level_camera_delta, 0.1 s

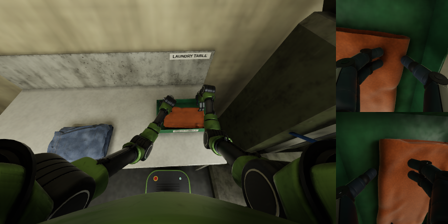R 265 799 558, 2 98 -20, 14 -20 -97, 54, tips 0 -36 145, 12 35 146, -12 35 146. L 16 817 562, 1 99 13, 6 -14 99, 30, tips 0 24 145, 12 -23 146, -12 -23 146. Base. Head 0 57. Camera 862, 0 84 54, 100 0 0

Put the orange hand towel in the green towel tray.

R503504501499506499501t500500500i500500500m500500500 L500504500500500500501t500501500i500500500m500500500 B500500500 E501500
